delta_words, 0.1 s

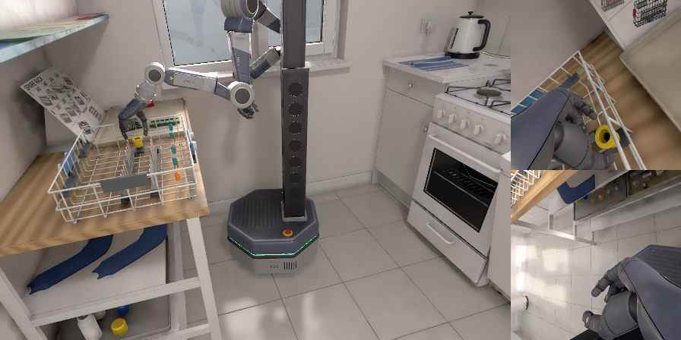R -37 500 1403, 58 22 -78, -68 67 -31, 12, tips 15 27 124, 15 66 125, 7 43 74, -10 41 66, -21 39 60. L -465 432 1059, 0 100 0, 96 0 27, 34, tips 15 -13 125, 14 -82 127, 6 -43 74, -10 -40 66, -21 -39 59. Base. Camera 1328, -3 50 87, 100 6 0

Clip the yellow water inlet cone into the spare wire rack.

R right 0 tipaway 0 close 1t500500500i499499500m500500500r500500500l500500500 L down 9 near 1 tipaway 0 close 5t500497500i501505499m500500500r500500500l500500500 B500500500
